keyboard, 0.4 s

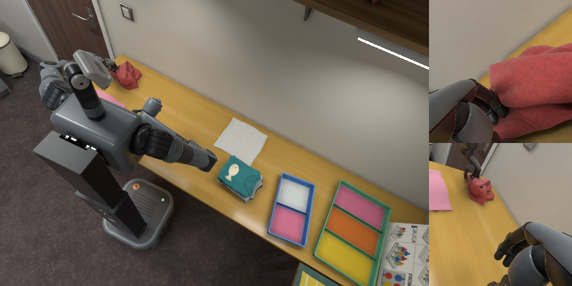R -211 1111 811, 0 100 0, -10 0 99, 34, tips 17 22 124, 26 72 124, 6 72 124, -15 72 121. L -561 1276 1249, 1 100 1, -46 1 -89, 31, tips 17 -23 123, 26 -71 124, 6 -70 124, -15 -71 121. Base. Camera 2115, 10 86 50, 99 -11 0

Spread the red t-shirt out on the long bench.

L> w1 x31 thumb 1 -18 -4 index -1 11 -3 middle 0 6 -3 ring 0 4 0
